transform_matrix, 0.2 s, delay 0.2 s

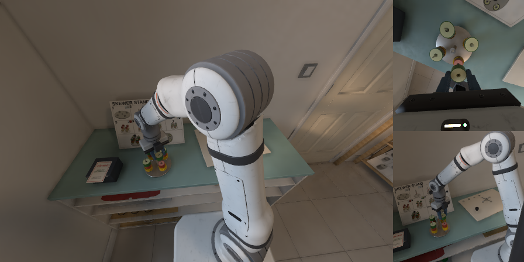R 399 290 151, 0 0 -100, 52 -85 0, 36. Base. Camera 5 142 671, 72 -6 -69, -9 -100 0
matrix: 0.851 0.525 0.003 0.399 0.525 -0.851 0.002 0.290 0.003 -0.001 -1.000 0.151; gripper: 0.036
base: 0.000 0.000 0.000

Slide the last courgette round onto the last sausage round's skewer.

matrix: 0.851 0.525 0.002 0.400 0.525 -0.851 0.002 0.290 0.003 -0.001 -1.000 0.109; gripper: 0.000
